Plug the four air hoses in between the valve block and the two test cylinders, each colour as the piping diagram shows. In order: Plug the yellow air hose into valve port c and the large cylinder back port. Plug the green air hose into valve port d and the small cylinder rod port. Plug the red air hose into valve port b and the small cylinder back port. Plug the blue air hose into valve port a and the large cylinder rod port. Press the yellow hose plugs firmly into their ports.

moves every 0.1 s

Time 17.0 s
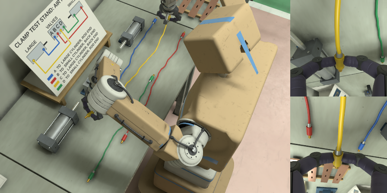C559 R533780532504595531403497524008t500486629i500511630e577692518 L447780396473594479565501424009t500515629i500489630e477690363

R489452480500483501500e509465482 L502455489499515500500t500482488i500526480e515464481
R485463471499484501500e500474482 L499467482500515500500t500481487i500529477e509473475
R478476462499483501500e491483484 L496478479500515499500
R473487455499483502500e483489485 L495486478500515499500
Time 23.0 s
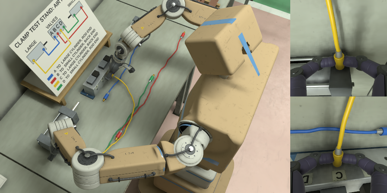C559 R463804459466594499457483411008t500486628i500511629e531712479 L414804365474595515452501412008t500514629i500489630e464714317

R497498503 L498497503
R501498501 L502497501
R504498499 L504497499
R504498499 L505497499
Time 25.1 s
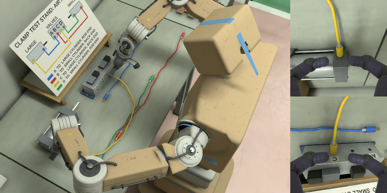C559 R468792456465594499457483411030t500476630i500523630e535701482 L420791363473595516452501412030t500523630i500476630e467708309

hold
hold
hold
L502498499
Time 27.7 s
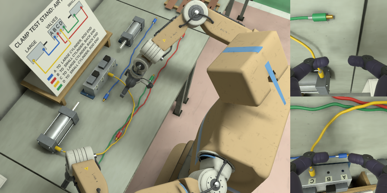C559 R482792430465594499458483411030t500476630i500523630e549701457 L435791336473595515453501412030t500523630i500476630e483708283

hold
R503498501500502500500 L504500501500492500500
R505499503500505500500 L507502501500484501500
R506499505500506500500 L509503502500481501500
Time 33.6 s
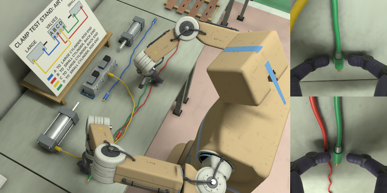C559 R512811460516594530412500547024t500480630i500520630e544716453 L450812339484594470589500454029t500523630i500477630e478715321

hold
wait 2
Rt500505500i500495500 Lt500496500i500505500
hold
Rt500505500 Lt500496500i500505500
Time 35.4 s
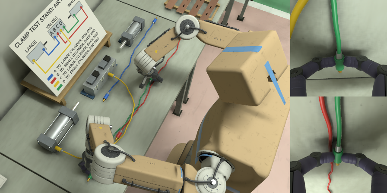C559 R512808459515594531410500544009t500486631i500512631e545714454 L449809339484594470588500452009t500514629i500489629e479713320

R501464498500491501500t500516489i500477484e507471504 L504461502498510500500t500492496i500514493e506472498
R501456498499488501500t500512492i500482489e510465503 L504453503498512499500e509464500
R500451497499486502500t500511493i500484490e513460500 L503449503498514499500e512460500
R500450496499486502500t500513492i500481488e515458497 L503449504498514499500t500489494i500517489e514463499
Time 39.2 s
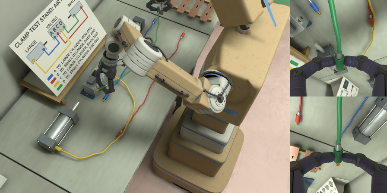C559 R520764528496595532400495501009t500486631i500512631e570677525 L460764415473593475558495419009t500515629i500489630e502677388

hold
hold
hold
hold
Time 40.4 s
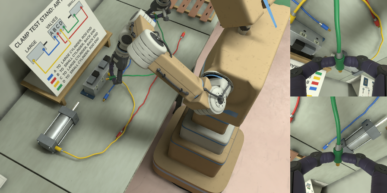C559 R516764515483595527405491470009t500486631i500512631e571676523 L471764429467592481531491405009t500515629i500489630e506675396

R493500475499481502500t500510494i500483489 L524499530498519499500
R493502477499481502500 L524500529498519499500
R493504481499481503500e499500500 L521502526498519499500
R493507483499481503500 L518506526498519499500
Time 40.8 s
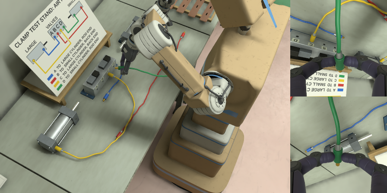C559 R512765505473594520417488445009t500486631i500512631e571676521 L480764442463592487503488401009t500515629i500489630e510674403

R491513486499482502500t500512493i500482488 L514514527498518499500
R489522489499482502500t500511493i500483488 L510523530499517500500
R487533497499483502500i500484489 L504534530499516499500
R486541505499485502500t500513492i500481487 L498542528499515499500t500489494i500517490e495529527
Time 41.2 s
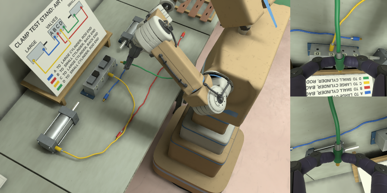C559 R507774501467594512434486426009t500486631i500512631e567681524 L483774454462592494478485404009t500515629i500489630e510680413

R485545511499485502500t500515490i500478484 L493547524499516500500t500487492i500520487
R487543513499486503500t500517488i500475481 L491545520499515500500t500485491i500523484e486539517
R489539511499489502500t500519487i500473478 L491540515500511500500t500483489i500525481e482544511
R489535509499493502500t500520485i500471475e490538516 L490537511500507500500t500482488i500527479e485541508
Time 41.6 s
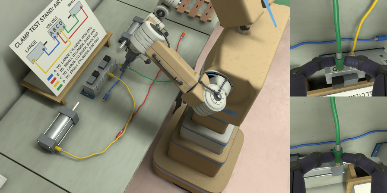C559 R501793505463593503450483415009t500486631i500512631e561694530 L480793464462593499459483410009t500515629i500489630e506696421

R490527507500496501500t500521484i500470474e493538516 L490530506500504500500t500481487i500528478e489534505
R493521505500497501500e495532512 L492524504500503501500e491528502
R497512502500498501500t500520485i500471476 L496513501501502501500
Rt500517488i500475481 Lt500483489i500527480
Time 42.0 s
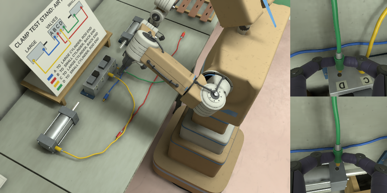C559 R497803507462593501455483413009t500486631i500512631e559706535 L476804466462593501455483412009t500514629i500489630e502706422

Rt500513491i500480486 Lt500486491i500523484
Rt500511493i500484489 Lt500490494i500518489
Lt500492495i500514492
R501499500
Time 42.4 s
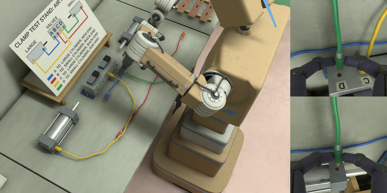C559 R497803507462592501455482412009t500486631i500512631e559706535 L476804466462592502455483412009t500515629i500489630e502706422

L500499499
R500499500
L500499499
hold
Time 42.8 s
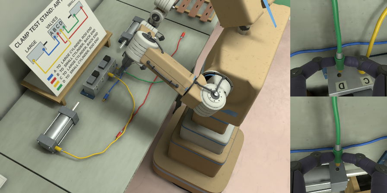C559 R497803507462592501455482412009t500486631i500512631e559706535 L476804466462592502455483412009t500515629i500489630e502707422

R501498499 L501499499
hold
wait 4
R498497501498500495500 L498498502499500499500
R495496503495500491500 L495498504
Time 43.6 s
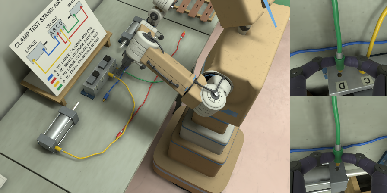C559 R496802508466594499454483413009t500486631i500512631e559706534 L475804467463593501455483413009t500515629i500489630e502707422

R493496504495501492500 L493498505500500499500
R493497504 L493499504500500499500
R494498503499500499500 L493498504e499511503
R496499503 L495498503e498510501
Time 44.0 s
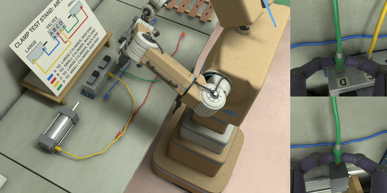C559 R493802509471596496453482414009t500486631i500512631e558708533 L472804469464593500454483413009t500515629i500489630e502709423

R495499503 L495499502
R495499503 L494499502
Rt500512492i500482488 Lt500490495i500515491
R497499502t500514491i500480486 L496499501t500488493i500518488
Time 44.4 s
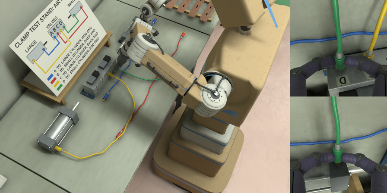C559 R492802510472596495453482414009t500486631i500512631e557709532 L470804470464593501454483413009t500515629i500489630e502711424

Rt500516489i500477483 Lt500486492i500521486
Rt500518487i500474480 Lt500484490i500523483
Rt500520485i500472477 Lt500482489i500526481
R499498501t500521484i500470475 L499498500t500481487i500528478
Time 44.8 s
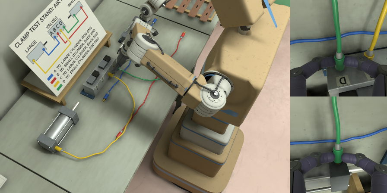C559 R492802510472596496453482414009t500486631i500512631e557709532 L470804470464593501454483413009t500514629i500489629e502711424

R496498502 L496498502
R494498504t500521483 L494498503
R492498505 L492498504t500482488
R491498505 L491498505
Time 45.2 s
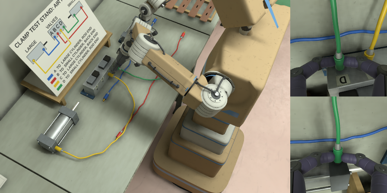C559 R491802511472596495453482414009t500486631i500512631e557710531 L469804470464593500454483413008t500514628i500489629e503712424

R491498505 L491498504
R492498505501501501500
hold
hold
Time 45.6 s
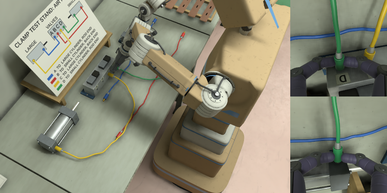C559 R490802511472596496453483414009t500486631i500512630e556710530 L469804470464593501454483413008t500514628i500489629e503712425

R492498505
R491499506
hold
hold
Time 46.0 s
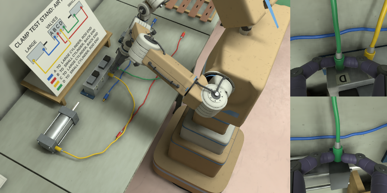C559 R489802511472596496453483414009t500486631i500512630e556710530 L469804470464593501454483413008t500514628i500489629e503712425

R499499501 L499498500
R503499499 L503498498
R504499498 L504498498
L503498498
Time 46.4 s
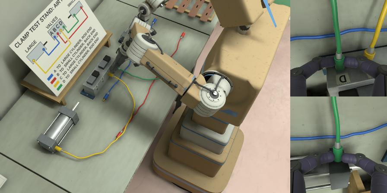C559 R489802511471596496452482414009t500486632i500512630e556709531 L469804470464593501454483413008t500514628i500489629e502711424

hold
Lt500485490i500525482
Rt500517487i500476483 Lt500489494i500518489
R502499499t500506496i500491495 L502499499t500496498i500507497
R501499499t500499500i500501500 L500499499t500501500i500500501
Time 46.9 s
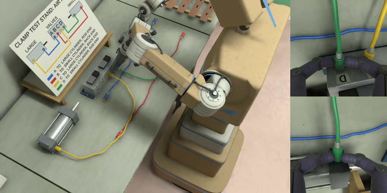C559 R489802511471596496453482414009t500485632i500511630e557709531 L469804470464593501454483413010t500515629i500488630e502711424

R501498499t500497500i500503500 Lt500503499i500498500
Rt500494500i500505500 L500498499t500504500i500496500
R501495499t500488500i500512500 L501496498i500497499
R502491499t500492499i500510500 L502492498t500501500
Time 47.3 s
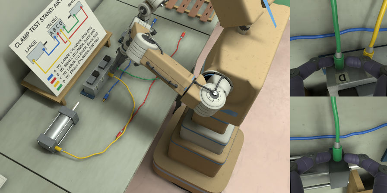C559 R490801511471596496452483414025t500477632i500519630e557709531 L469804470464593501454483413018t500519629i500485630e502711424

R504484498t500497498i500507500 L504485497
R507479496t500501499 L507478496i500498500
R512474494 L512474493t500500501i500498501
R515474492 L515474491i500498501
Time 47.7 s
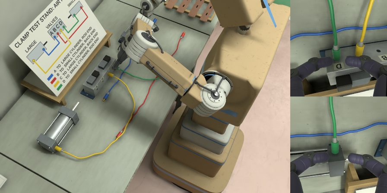C559 R493793509471596496453482414030t500476630i500523630e559703532 L472795468464593501454483413019t500519629i500483630e502705421

R512482494 L511481494
R505493497 L505492497
L501499499i500499500
hold
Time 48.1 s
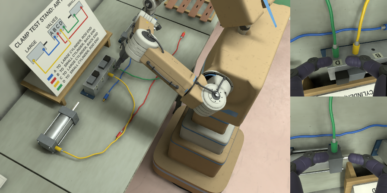C559 R495790508471596496452482414030t500476630i500523630e560700533 L474792467464593501454483413020t500519630i500482630e502702420

hold
R502498499 B495507500
B488519500
B480531501
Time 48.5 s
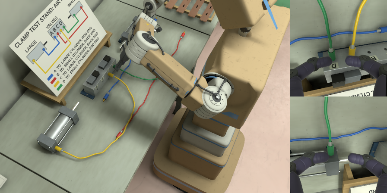C559 R495790503471596496452482414030t500476630i500523630e561700529 L475792462464593500454482413021t500519630i500482630e502701415

B475537501
B474539501
B477535501
B483526501
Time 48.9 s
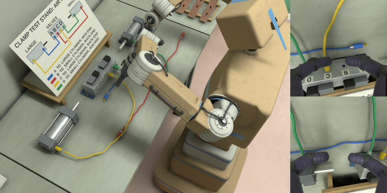C559 R497789483471596497453483414030t500476630i500523630e563700511 L476792442464593501455483412021t500519630i500482630e504702397

B492513500
hold
hold
hold
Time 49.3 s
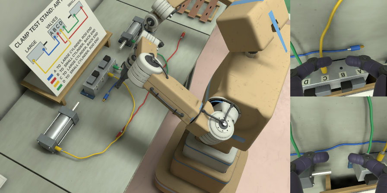C559 R497790483472596496453482414030t500476630i500523630e563700507 L476792441464593500455483413021t500519630i500482630e505702394

hold
hold
hold
hold
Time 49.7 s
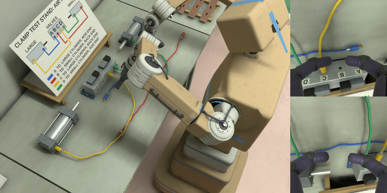C559 R497790482471596496453483414030t500476630i500523630e563700507 L477792441464593501455483413021t500519630i500482630e505702393

hold
hold
hold
R512499508501508499500 L500498489501492501500t500504500i500495500
R522499516502516499500 L500499479502484501500
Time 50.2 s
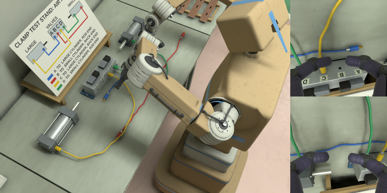C559 R499790483472596498449483415030t500476630i500523630e563700508 L476792440463593500458483411022t500520630i500481630e504702393

R527499520502519499500 L500499474502481501500t500504500i500496500
R527500520502519498500 L500499474502481501500e497495493
R527501521502519497500 L499499473502480501500e498492492
R528501521503519497500 L500499471502480500500e495497490
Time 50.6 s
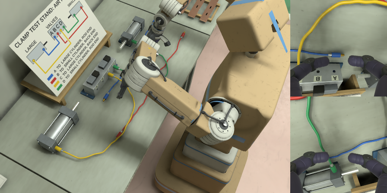C559 R509790493475596508427487432030t500476630i500523630e567698514 L476792429463593492485486402030t500524630i500477631e502700388

R528501521503519498500 L500500472502481500500e496496491
R527501520502519498500 L499501474502481501500e497496492
R527502520502519497500 L499501475502481501500e496499492
R528503521503520497500 L500501474502480501500
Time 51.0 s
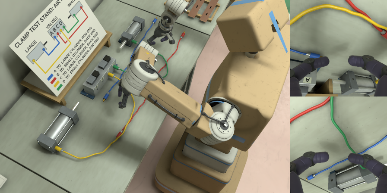C559 R521792502481597517411491455030t500476630i500523630e571698519 L476793417465593486513490401030t500524630i500477631e500698384

R529503522503519498500 L500501473502480501500
R530503522502519498500e508501510 L500502472502481501500e496498490
R530503522502519497500e508500509 L499502472502481501500e497496489
R529503522502520497500 L499502472502481500500
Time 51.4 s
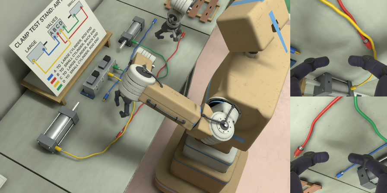C559 R533793512490596525402494481030t500476630i500523630e575698524 L476794406469593479541493409030t500524630i500477631e498697378

R530504523503519498500 L500502472502481500500
R529504523503519498500 L499502472502480501500
R526503520502519498500e506501506 L500502476502481501500
R524504517502519497500e503496501 L500503478501481501500
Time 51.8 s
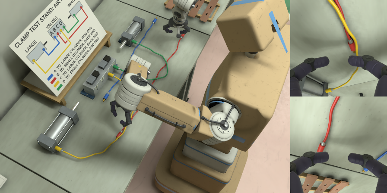C559 R544795522500596529400497509030t500476630i500523630e579699528 L475795395474593474565497424030t500524630i500477631e495698370

R523506517502519498500e502499501 L500506477501481501500
R522509517502518498500e503506505 L499509477502482501500
R519511515503518498500 L499511480502482501500
R514512510503517498500 L500512486502483500500
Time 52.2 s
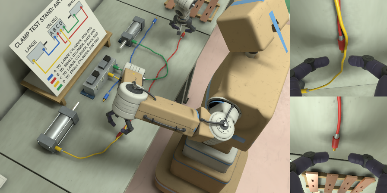C559 R553799530511594531406500535030t500476630i500523630e581700530 L475799386481594470583499444030t500524630i500477631e493702365

R508507505502511499500 L501507492502489500500
R504502501 L501502497501495500500
R502499499500501500500
hold
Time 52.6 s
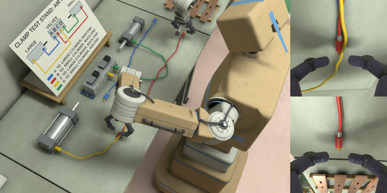C559 R555802531515594531411500545030t500476630i500523630e580703531 L475802384484594470588500453030t500524630i500477631e492704363

hold
L501499499
hold
R501498499
R500498498
hold
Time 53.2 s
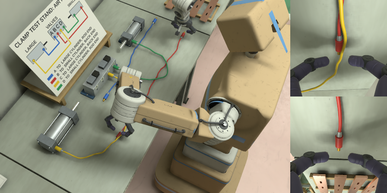C559 R555802531515594531411500545030t500476630i500523630e580702530 L475802384484594470588500453030t500524630i500477631e492704363

hold
hold
R502502499 L508502511500501501500
R502506499500499500500 L516506522500502501500
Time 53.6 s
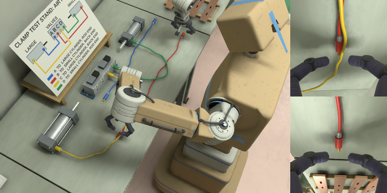C559 R555802530515594531411500545030t500476630i500523630e580703530 L476802386484594470588500452030t500524630i500477631e492704365

R501508500 L520508527500503500500e506507530
R501509500 L519509525500503500500
R501513498 L515513520500503500500
R501516498 L509517511
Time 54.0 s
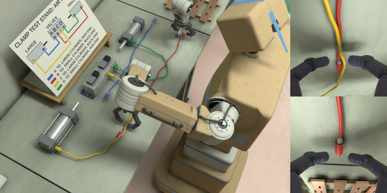C559 R555807531515594531410500544030t500476630i500523630e578706530 L483807396482594470586500448030t500524630i500477631e494708376

R501513499 L498514495
R501508499 L490509481
R501503499 L486504475
R501501499 L485501474
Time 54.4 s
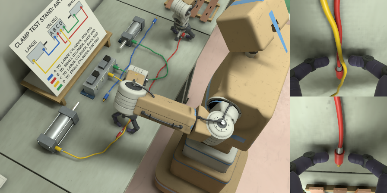C559 R555811531515594531410500544030t500476630i500523630e577710530 L480812391482594470585500448030t500524630i500477631e492711372

R501500499 L487499479
L491499484e498496489
L495499490e499497494
hold
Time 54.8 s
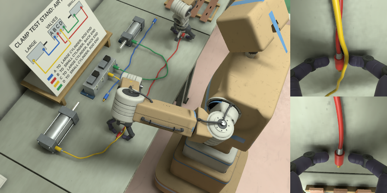C559 R555812531515594531410500544030t500476630i500523630e577710530 L476812384482594471585500448030t500524630i500477630e491710366

hold
hold
R501499499t500506499i500495500 Lt500494500i500505500
hold
Rt500505500
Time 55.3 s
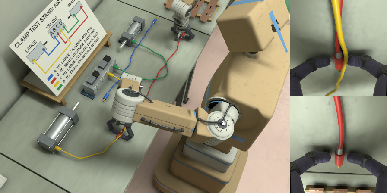C559 R555812530515594531410500544023t500480630i500520630e577710530 L476812384482594471585500448023t500519630i500480630e491710366

Ri500495500 Lt500497500i500505500
Rt500502500i500495500 Li500505500
Rt500502500i500495500 Lt500503500
Rt500503500i500495500 Li500505500
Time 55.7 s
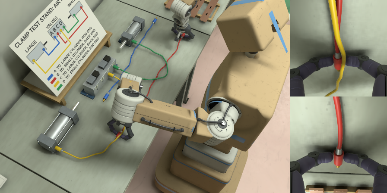C559 R555812530515594531410500544015t500483630i500515630e577710530 L476812384482594470585500448016t500518630i500485630e491710366

Rt500504500i500495500 Lt500497498i500506497
Rt500502498i500495497 Lt500486494i500517490
Rt500510493i500484489 Lt500479488i500526480
Rt500516488i500474480 Lt500480487i500527479
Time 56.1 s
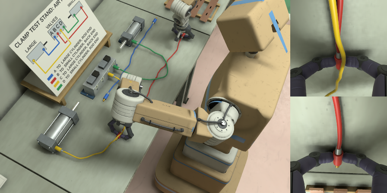C559 R555812530515594531410500544011t500485629i500512630e577710530 L476812384482594470585500448010t500515628i500489629e491710366

Rt500518487i500473478 Lt500481488
R501493499500498500500t500519488i500472479 L502493500500502500500t500481488
R500483499500495500500 L502483500501504501500t500480487i500528478
R500471498500492500500 L502471501501507501500i500529478
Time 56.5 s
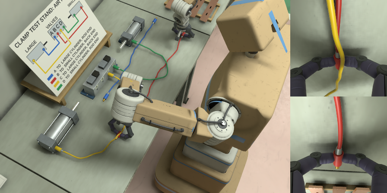C559 R555809530514594531409500541009t500486629i500512629e578708531 L476809385481594471584501446009t500514629i500488630e491708365

R500461497500490500500i500471478e510471498 L502461502501509500500
R499454496500488500500 L502454502501511500500
R499450496500487500500 L503450502502513500500
R499448495500486499500e517459490 L503447503502515500500e514463483
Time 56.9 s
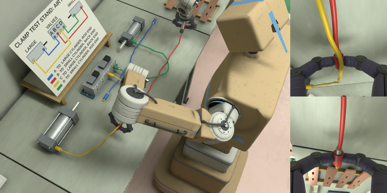C559 R554791529508594533403499525009t500487629i500512630e584695530 L476791386476594477574503433009t500513629i500488630e494695358

R499450495500486499500e517460486 L503450503501514500500e520460488
R499453496500487499500e518467489 L503453503501512500500e521464489
R500460497500489500500e517476491 L503459503501510500500t500480486i500530476e517474489
R499465497500491500500e515476488 L502465503501509500500
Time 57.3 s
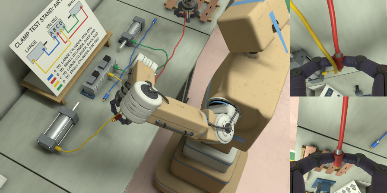C559 R553772528502594534400500507008t500487629i500512630e593680526 L477772387472595484561505421009t500513629i500488630e502680352

R499471497500493500500e512479487 L502471502500507500500
R500480498500495499500 L503479501500505500500
R502490499 L503488501
R502497500
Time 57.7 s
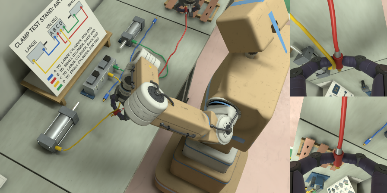C559 R553764527500594534400501499008t500487629i500512630e597674523 L477764388471595487554505416009t500512630i500487631e506676349

Lt500480485i500532474
hold
hold
hold
